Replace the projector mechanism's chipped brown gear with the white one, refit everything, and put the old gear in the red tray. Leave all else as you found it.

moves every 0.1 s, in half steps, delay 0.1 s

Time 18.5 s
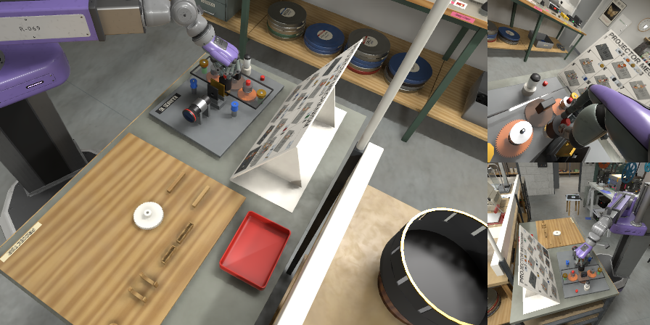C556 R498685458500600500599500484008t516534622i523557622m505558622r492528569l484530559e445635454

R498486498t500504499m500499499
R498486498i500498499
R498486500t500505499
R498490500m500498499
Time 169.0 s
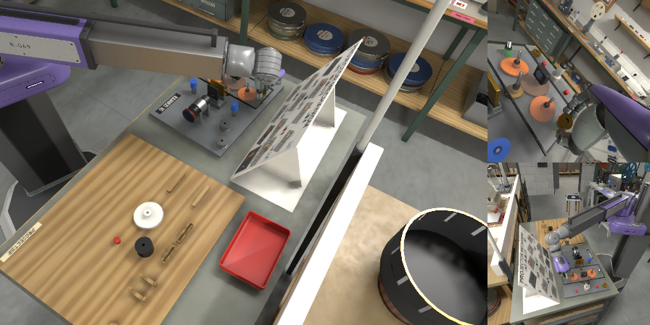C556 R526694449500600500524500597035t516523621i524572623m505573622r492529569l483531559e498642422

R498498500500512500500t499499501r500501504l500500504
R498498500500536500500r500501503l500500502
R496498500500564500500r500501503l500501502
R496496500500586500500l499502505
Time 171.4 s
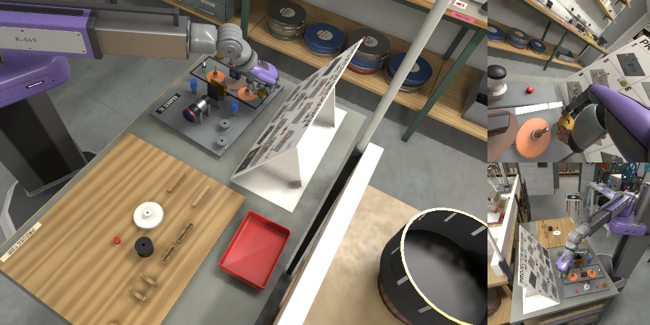C556 R526694450499600499596501528020t517530621i524563623m505566622r492529571l484531562e475642440

R502498496502394500500t498517494i498491498m500493498r500499496
R502498496502392500500t498515495i498492498r500499496l500500498
R502498496502402500500t499508498i499496499m500497499r500500499l501500500
R502498496502416502500t501500500i501500500m500500499r500501502l500500502
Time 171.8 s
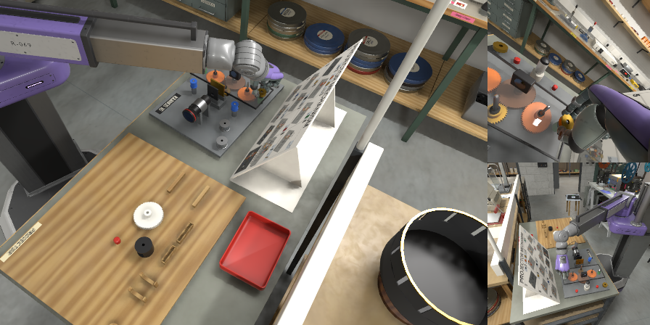C556 R526694449500600499555501584020t517529621i524563623m505566622r492528567l483530558e486642427

R502498498502450502500t501500500l500500502
R502498498502490502500t499500500i500501500m500501500
R500498500502526500500t498500499m500501500
R498500498500548500500t498499499m500502500
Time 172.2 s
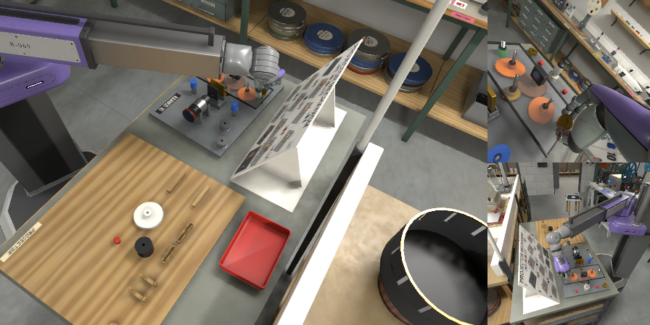C556 R526694449500600500532500595024t518527621i525566623m505567621r492529569l483530560e496642423

R496498500500552500500t497499500i499500500m501500501r499502508l499502511
R496498500500546500500t498498501m501498501
R498496500500532498500
Rt500503500i500498500m500501500
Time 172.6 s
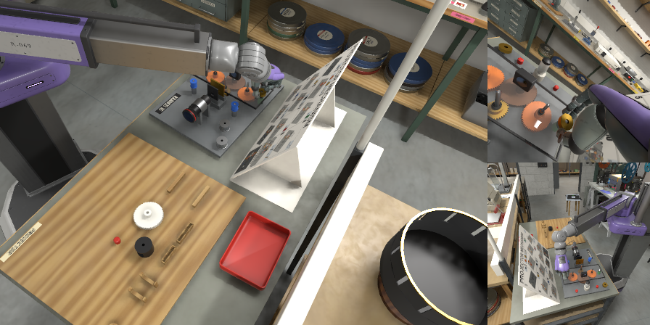C556 R526694449500600500560500580026t516525622i524566623m506567622r491531577l482532569e488642425

Rt501513497i499493499m500496499r500499497l501500499
R498498498500500500500t502521493i499489497m499492497r500499496l501499496
Rl502499496
Rt501519494i498488497m500491497r500499496l502499496
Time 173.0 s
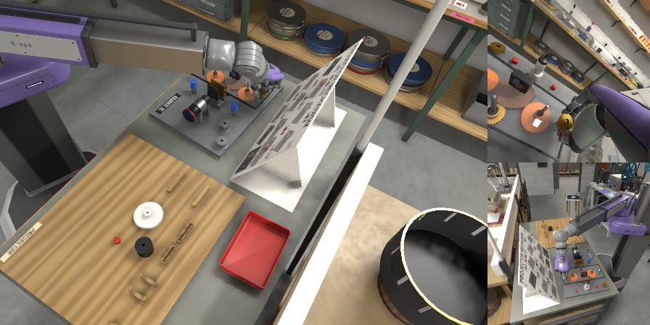C556 R526694449500600500563500577021t516529621i524565623m506566622r491530576l483531567e486642426

R498498500500494500500t501518494m500491497r500499496l501500496
R498498500500482500500t501515496i498490498m500493498r500499496l501499496
R498496500500474500500r500499496l501499496
R498496500500470500500t501515496i499491498m500494498r500499496l500500497
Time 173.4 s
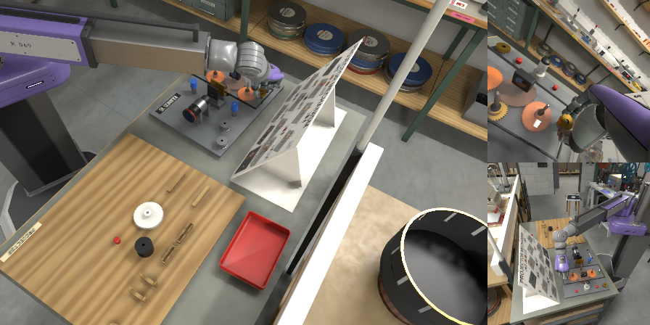C556 R526694449500600500557500582021t515529622i523564623m506565622r491529572l484530562e487642426

R498494500500470500500t501514496r500499496
R498494500500468500500t501512496i499492498m500495498r500499496l500501499
R498492500500470500500t501511497i499493499r500500496l500501498
R498492500502474500500t501510497i499494499m500496499r500500496
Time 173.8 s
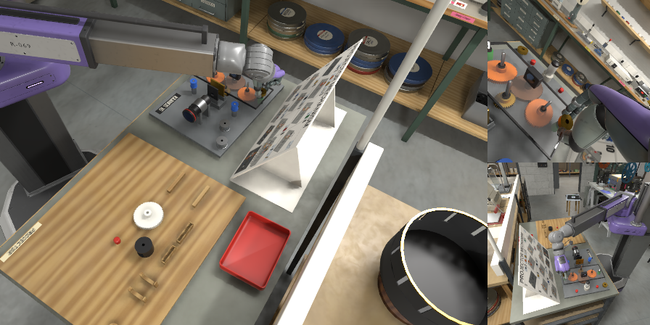C556 R526693449500600499539500592022t515528622i524564623m506566622r492528568l483531558e492641424

R498492500502482500500
R498492500t501508498i499494499m500497499r500500497
R500490498t500507498i499496499r500501498
R498488498t500506498m500498499l501500502
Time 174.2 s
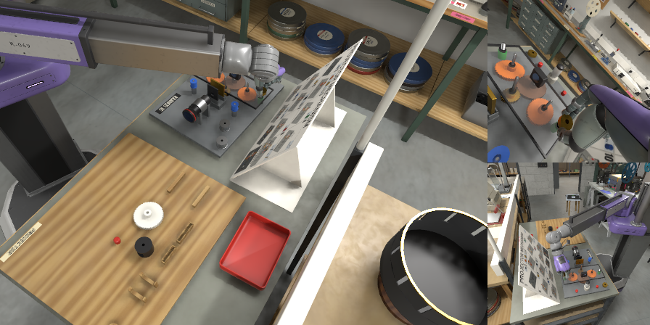C556 R526692449500600500529500596022t515528622i524564623m506566623r492528565l483531556e496641423

R498484498t500505498i500497499m500499499r500501500l501500503
R498482500r500501501l500500504
R498480500t501508498i500496499m500498499l500500504
R498480500t502512497i499494499m500495499r500500498l500500502
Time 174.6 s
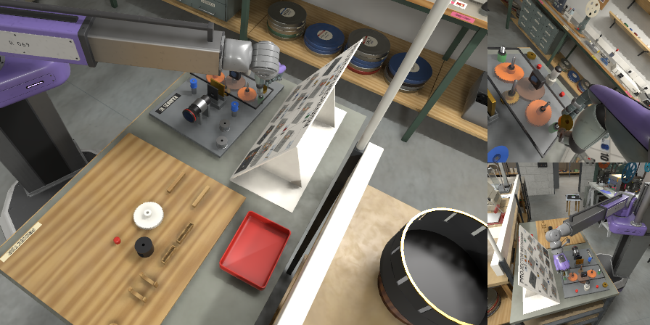C556 R526689449500600500529500596023t515527622i524564623m506566622r492529567l483531559e496639423

R498482500t502515495i498492498m499493498r500500497l501500500
Rt503516495i498490498m499492498r500500496l501500499
Rt502515496l501500499
Rt502514496i499491498m500493498
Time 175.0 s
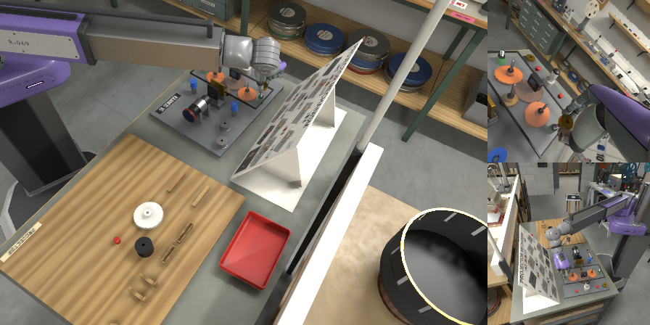C556 R526687449500600500529500596021t516529621i524564623m506565622r492529565l483531558e496636423

Rt501513496i499493498m500495498
R500496502500502500500t501510497i499496499m500497499
R507488510500506500500t501508498i499496499m500498499
R516480521500512500500t501509498i499495499
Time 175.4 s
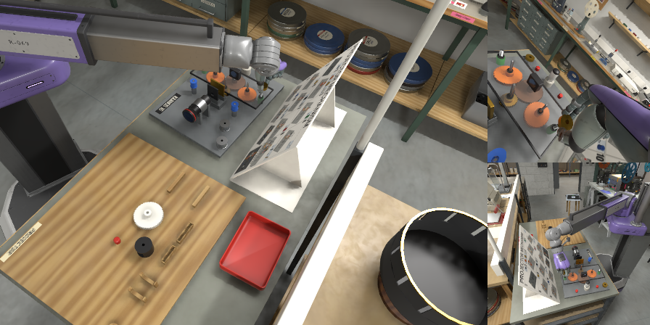C556 R527687450500600500530500595022t515528622i524564623m506565623r492529565l483531557e496636423

R530484546500518500500t501510498i499494499m500496499
R541498569500520500500t501511497
R546520575500520500500t501510497
R541540565500518500500
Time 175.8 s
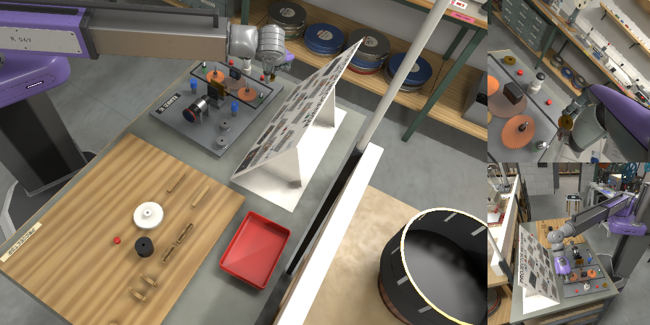C556 R533685459500600500541500591022t515528622i524564623m506566623r492529565l483531557e499634430

R531556544500516498500t501508498i499495499
R520562527500512498500t501507498m500497499
R509556511t501506498i500496499m500498499r499500500l501500502
R502540504500504498500t500504499i500497499m500499499
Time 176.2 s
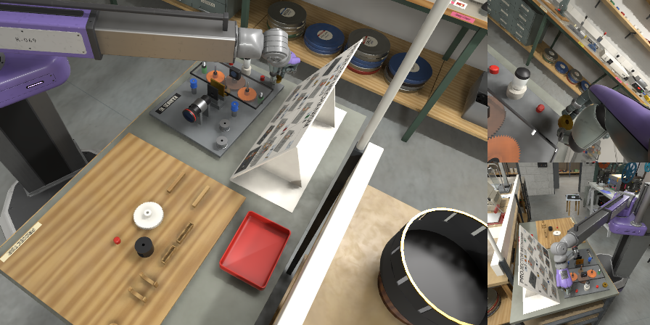C556 R540696467499600500550500587022t515527622i523564623m506566623r492529565l483531557e504643440

R498524500t500502500i500499500m500499500r499500500l500500501
R496510498t500501500i499501500m500500501r500500499l500500499
R496502498500500500500t501500500m500501500
Ri500501500
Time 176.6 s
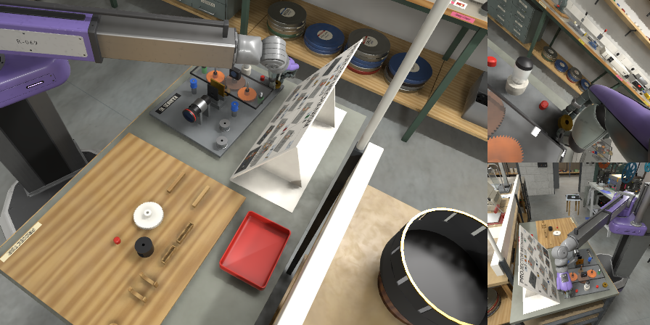C556 R540701468500600500551500586024t515526622i523565623m506566623r492529565l483531557e503648440

Rt500499500i500501500m500502500
Rt500497500i500503500m500503500
Rt500493500i500508500m500506500r500500503l500500502
Rt500490499i500509500m500507500l500500508
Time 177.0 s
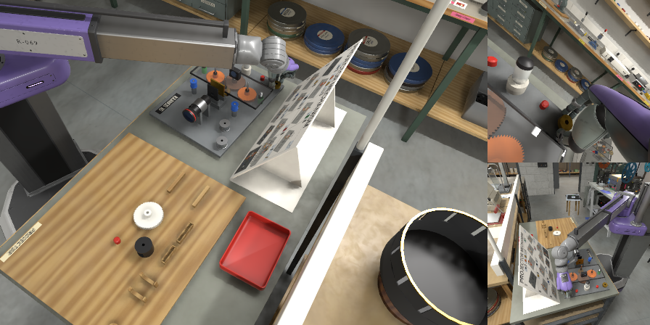C556 R540701468500600500551500586028t516525622i523567623m506569623r492529565l483531557e503649440

Rt499490499i500507499r499501510l500499508
Rt499489500i500503499l500501506
Rt499489500r499502506l500501503
R498498496t500491501r500501503l500501502
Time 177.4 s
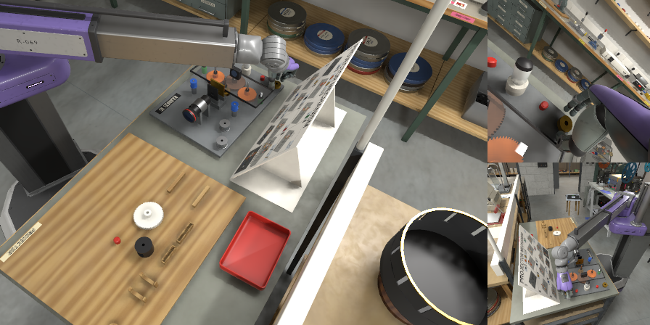C556 R540701468500600500551500586039t515521621i523575623m506575623r491530575l482531565e503648441

R496484496t500491501r500501502l500501505
R492466495t500491501l500501505
R484438497t500491501
R474416502500502498500t500490501m500498500
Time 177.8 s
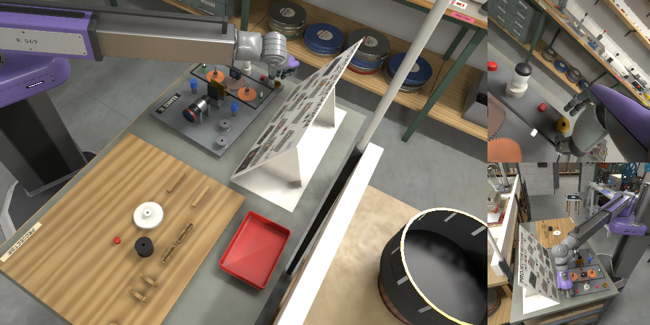C556 R539697467500600499551501586045t515516621i523575623m506575623r491531578l482532569e503646441

R454412504500504496500t500500501i500496500m500495500
R430426499498506494500t500508500m500495500
R408454497496504494500t500513500i500496500m500495500
R396478498496504494500t500512499i500496500
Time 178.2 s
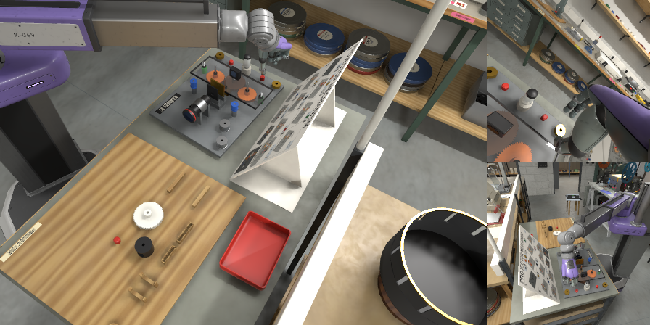C556 R529682468503600498553500585040t515516622i523572623m506570623r491531578l482532570e493633441

R398496500496504494500t500503500i501500500m500499500
R404502501498504494500t501505498i500494499m500495498r500499498l501500500
R430510503498504498500t500501500i500498500m501500500r500499500l500500501
R456514505i500501500r500499500
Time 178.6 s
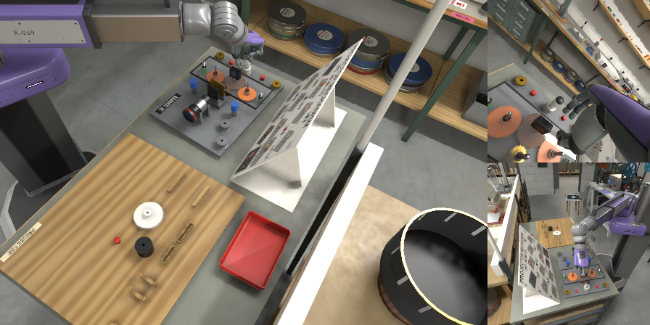C556 R510681468507600496556499583027t515524621i524567622m506566622r491531578l482532570e471631443

R480512504498502500500t501508499i500499500m500497500r500500498l500500499
R492506501t500501500i500501500m500501500r500500499l500501501
Rt500501500m499500500
R498500498m500503501
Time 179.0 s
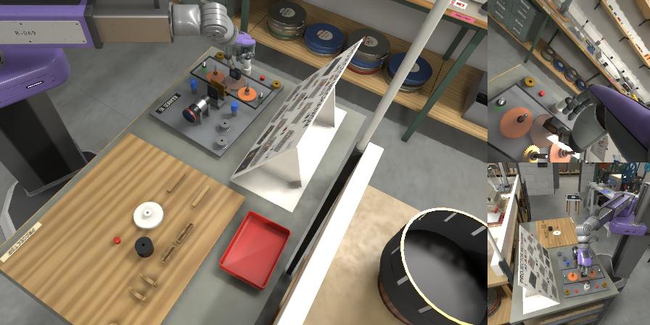C556 R506683469507600495557500582024t515528621i524568623m506566623r491531578l482532570e465633444

Rm500501500
Ri500499500
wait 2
R494508500
R490518503
R490526503
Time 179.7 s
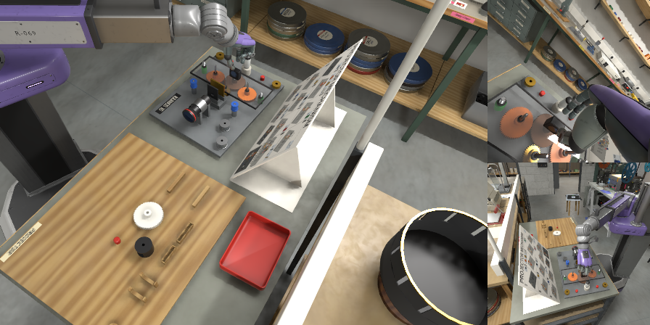C556 R506684469507600495557500582026t515527622i524568623m506568623r491531578l481532570e464634444

R494528500t500501500m500499500
R498524498t500504500i500497500m500495500
R500518498
R500510498t500504500i500497500m500495500
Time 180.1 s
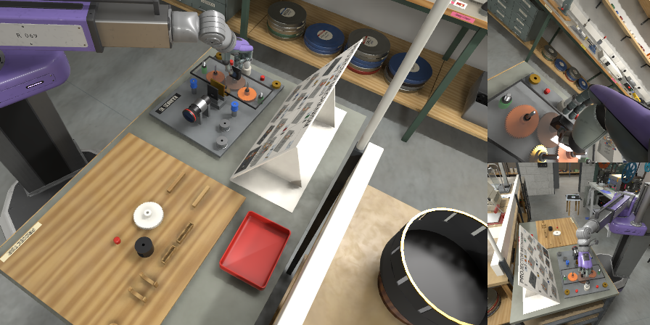C556 R505689469507600495557500582023t515528622i524567623m506566623r491531578l481532570e463638444

Rt500504500i500496500m500495500
Rm500495500
Rt500504500i500496499m500501500
Rt500499500i500496499m500501499
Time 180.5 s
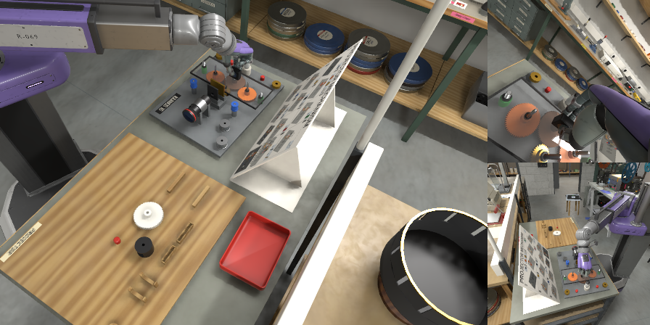C556 R505691469507600495557500582014t515532622i524562623m506561623r491531578l481532570e464639444

Rt499500500i500501500m500498499
Rt500506498i499499500m500495499r500500499l501500499
Rt501513496i499496499m500492498r500499496l501499496
R498492498t502516495i499493499m499491497l502499496
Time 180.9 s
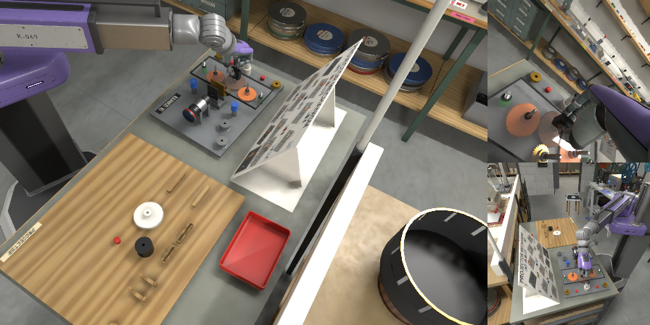C556 R505691469507600495557500582013t515533622i523562623m507561623r491531578l482532570e464639444

R498484500r500499496l502499496
R498474500m499491496r500499496l502500496
R498466500t502515494r500499496l501500496
R498458498r500499496l501499496
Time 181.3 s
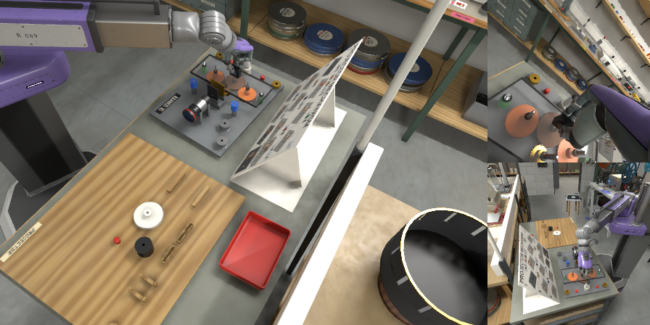C556 R505688469507600495557500582011t515533622i523560622m506560623r492530573l483531564e464638444

R498456498r500499496l501499496
R496458500r500499496l500500496
R496460500r500499496
R498462500r500500496
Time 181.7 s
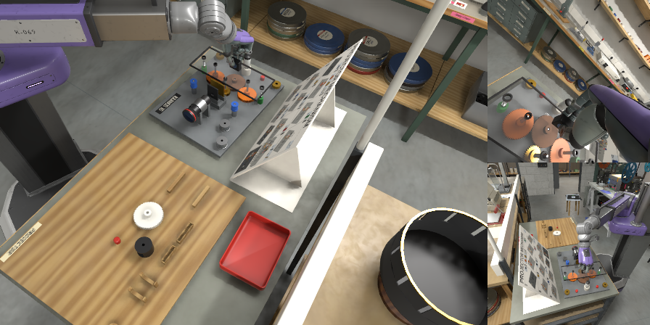C556 R505680469507600495557500582011t515533622i523560622m506560623r492528568l483531558e463631444

R498468498
R498478498
Rr500500497l501500499
hold
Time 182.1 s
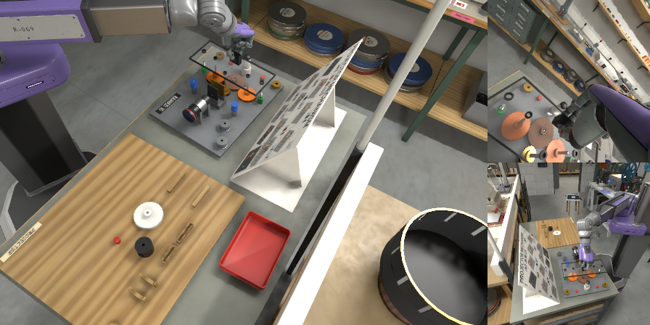C556 R505676469507600495557500582011t516533622i523560622m506559623r492528566l483531557e463627444

hold
R495476490
R490458477500502500500
R479462441500504500500
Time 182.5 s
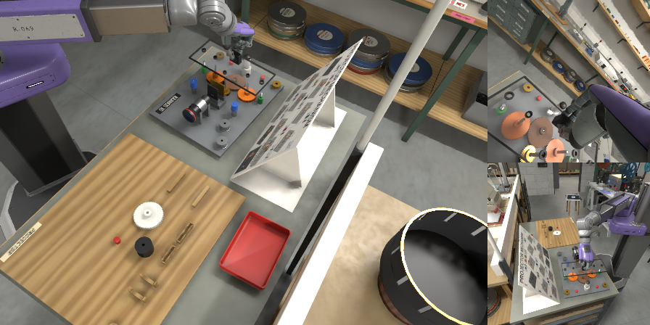C556 R505673468507600495557500582011t516533622i523560622m506559623r492528565l484531556e463626444

R469482408498504502500
R461496385498506502500
R456496379496506502500
R456496377496506502500
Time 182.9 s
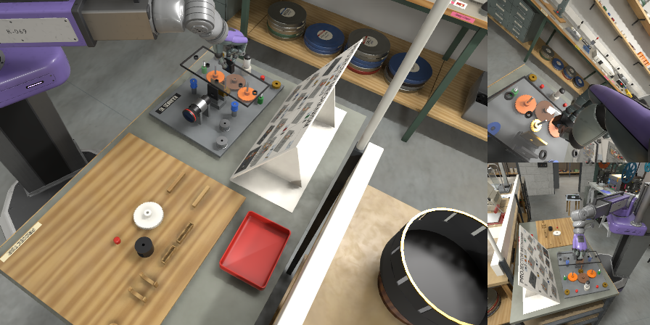C556 R499670450507600494560501580011t516533622i523560622m506559623r492528565l484531556e458622432

R461494381496506502500
R463494383496506502500
R461496387496506502500t500516494r500501498l500500501
R459498381496506502500
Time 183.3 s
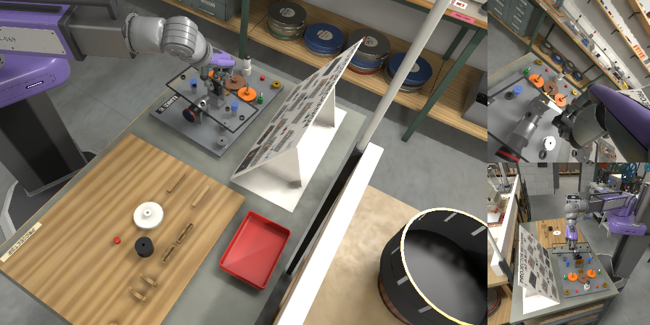C556 R491670427505600492563503578011t516533622i523560622m506559623r492528565l484531556e450621414

R460500379496506502500
R464500378496504502500
R471500380496504502500
R474500376496506502500
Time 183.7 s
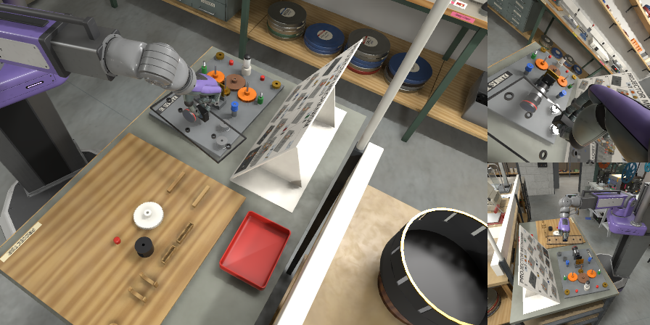C556 R483670404504599491565504576011t515533622i523560622m506559623r492529564l483531556e443621396

R476504375496506502500
R485508383496504502500
R492514394496504502500
R500540422496504502500
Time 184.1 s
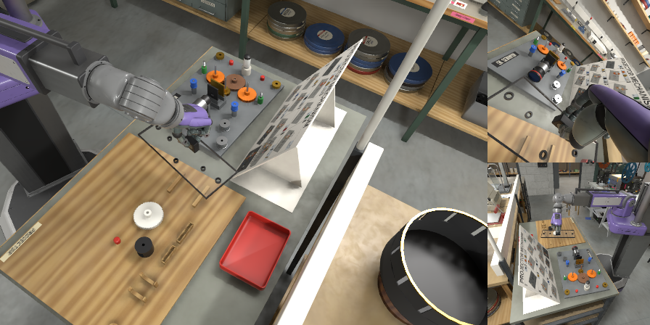C556 R479672381503599489568506573011t515533622i523560622m506559623r492529564l483531556e440622377

R504566452
R504582478
R499578490498502500500
R496566496
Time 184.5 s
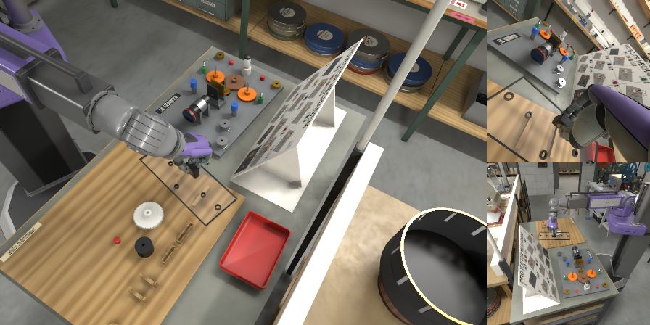C556 R480685372501599488569508572011t515533622i523560622m506559623r492529564l483531556e441631368

R496550496t500512496i499497499m500494498
R498528498t500504499i500499500m500498500r500500499
R498512498t500499500i500501500m500501500r500499500l501500500
R500500500r499500500l500500499
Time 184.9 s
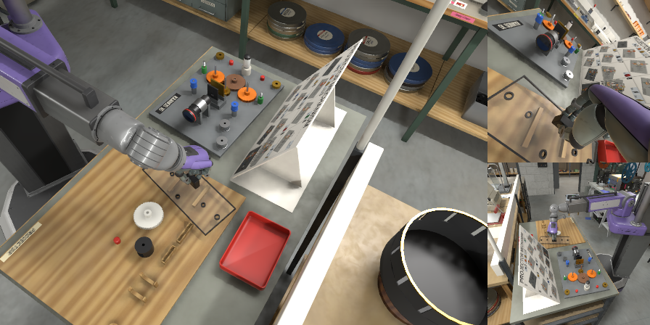C556 R480695371501599488569508572013t515532623i523560622m506560623r492529564l483531556e441641367

Rt500500499i500501500m500501499r500501500l499500500
Rt500499499i500501500r500501500l500500501
Rt500497500i500503501m500503500l500500501
Rt500494500i500506500m500506500r500500503l501500504
Rt500496500m500506500r499501507l500500505
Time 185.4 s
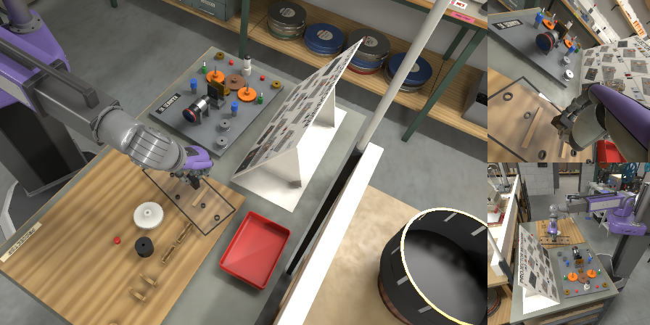C556 R480695371501599488569508572017t515530622i523562623m506562622r492529565l483531556e441641367

Rt500498500m500504500l500501509
Rr499501505l500500505
Rt500501500r500501503l500500506
Rr500501503l500500505
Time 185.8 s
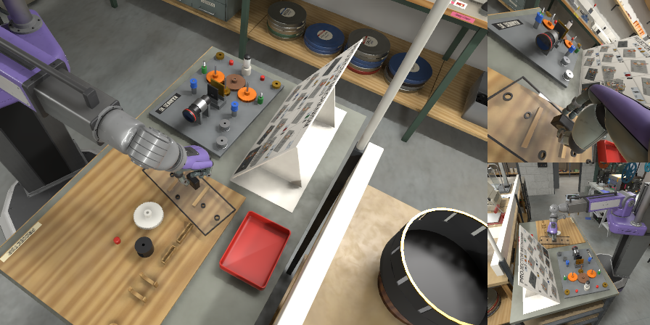C556 R480695371501599488569508572026t515526622i523567623m506568623r491530572l483531564e441641367

Rr500501503
Rr500500502
R498482502500502500500r500500502l500501502
R498456506500506500500l500501502
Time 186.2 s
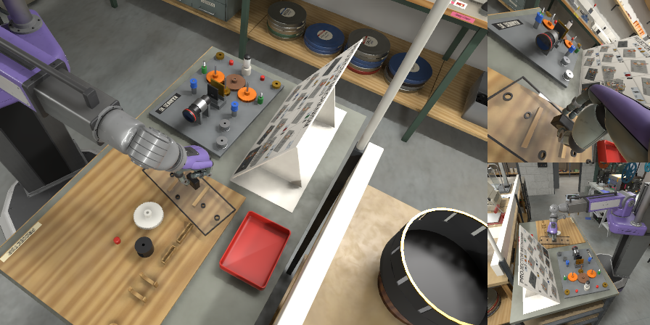C556 R480695371501599488569508572026t515527622i523567624m506568623r491531577l482531568e441641367

R502428520500510500500l500501502
R505408540502514500500l500501502
R513408565504518500500t500498500i500503499m500502500
R521426589504520500500i500503499
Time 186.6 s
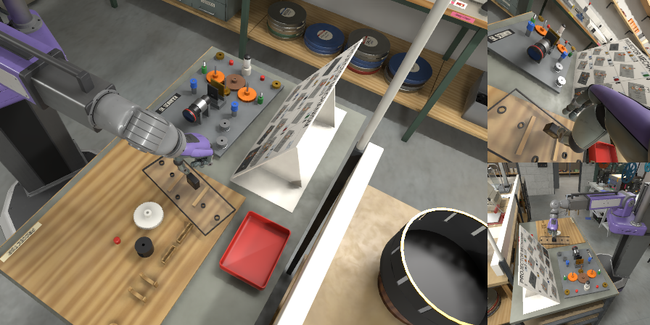C556 R481683375500599488574508567026t515527622i523567624m506568623r491531578l482532570e441631372

R528446606504520500500
R531464616504520500500
R529476616504518498500
R527486614506516498500
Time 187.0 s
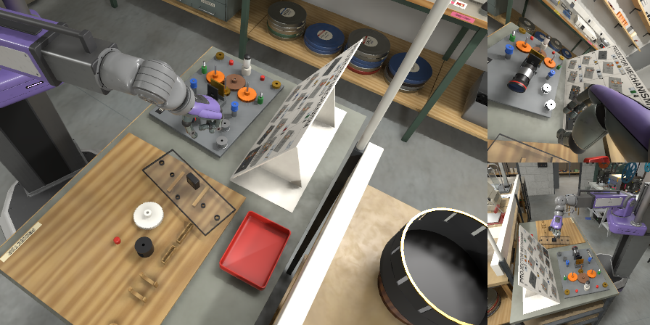C556 R487671394498599490582507557030t515525622i523570623m506570623r491532578l482532570e443622389

R525492614506516498500
R525498616506516498500
R525498616506516498500
R527498616506516498500
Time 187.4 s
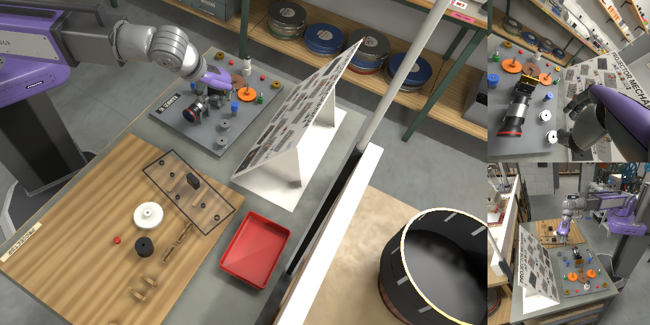C556 R492670417498600493588505547030t515525622i523570623m506570623r491532578l482532570e446621409

R527500618506516498500
R525506620504516498500
R525516618504516498500
R529524612506516498500
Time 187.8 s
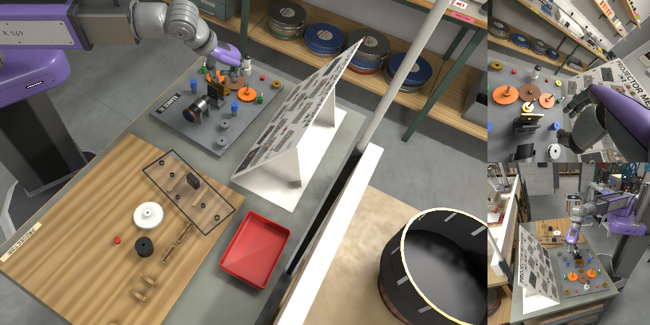C556 R498670440499600496593503537030t515525622i523570623m506570623r491532578l482532570e449622429

R526538600506516498500
R521552589504516498500
R514568571504516498500
R510582551502514498500
